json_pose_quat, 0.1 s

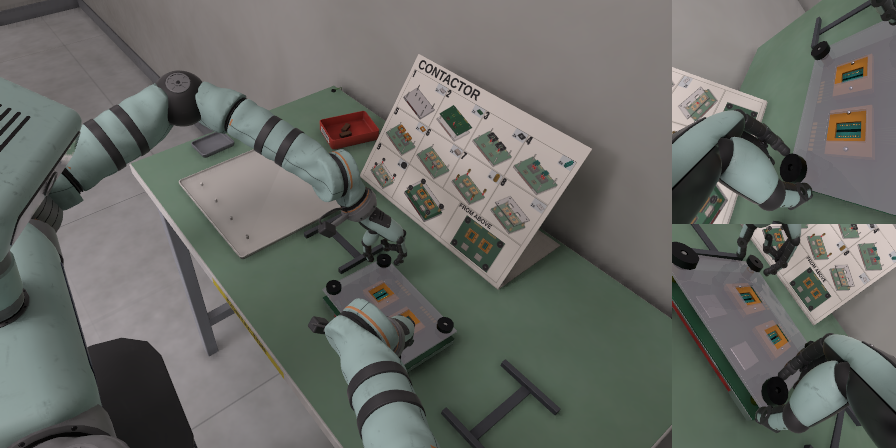R 510 -155 919, 0 -1 -100, 96 29 0, 22, tips 13 15 105, 13 63 106, 5 36 62. L 616 20 919, -1 0 -100, -77 64 1, 22, tips 13 -15 104, 13 -63 105, 6 -37 62. Base. Camera 211 -488 1647, 36 61 -70, 86 -51 0
{"right": {"position": [0.510, -0.155, 0.919], "rotation": [0.001, 0.598, 0.802, -0.004], "gripper": 0.022, "thumb": [0.013, 0.015, 0.105], "index": [0.013, 0.063, 0.106], "middle": [0.005, 0.036, 0.062]}, "left": {"position": [0.616, 0.020, 0.919], "rotation": [0.003, 0.424, -0.906, -0.002], "gripper": 0.022, "thumb": [0.013, -0.015, 0.104], "index": [0.013, -0.063, 0.105], "middle": [0.006, -0.037, 0.062]}, "base": [0.000, 0.000, 0.000]}

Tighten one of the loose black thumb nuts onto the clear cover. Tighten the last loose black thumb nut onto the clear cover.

{"right": {"rotation": [-0.003, 0.438, 0.899, -0.004]}, "left": {"position": [0.615, 0.021, 0.920], "rotation": [0.003, 0.585, -0.811, -0.002], "gripper": 0.023, "middle": [0.005, -0.037, 0.062]}}
